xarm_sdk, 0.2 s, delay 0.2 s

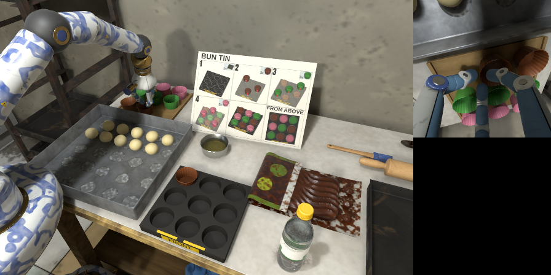R 682 6 87, 13 18 -98, 57 80 22, 16, tips 0 -16 147, 14 8 147, -14 8 146. Base. Camera -77 -647 706, 68 35 -64, 44 -90 -3
arm.set_servo_cartesian([681.7, 5.7, 87.2, 167.4, 0.0, 144.6])
arm.set_gripper_position(96)
arm.move_thumb(0.0, -16.3, 146.5)
arm.move_index(13.7, 8.1, 146.8)
arm.move_middle(-13.7, 7.9, 146.5)
base.move(0.0, 0.0, 0.0)

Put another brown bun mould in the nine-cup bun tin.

arm.set_servo_cartesian([687.4, 12.5, 87.6, 166.8, 0.2, 144.5])
arm.set_gripper_position(97)
arm.move_thumb(0.0, -15.9, 147.2)
arm.move_index(13.7, 8.1, 147.1)
arm.move_middle(-13.5, 7.6, 146.9)
base.move(0.0, 0.1, 0.0)
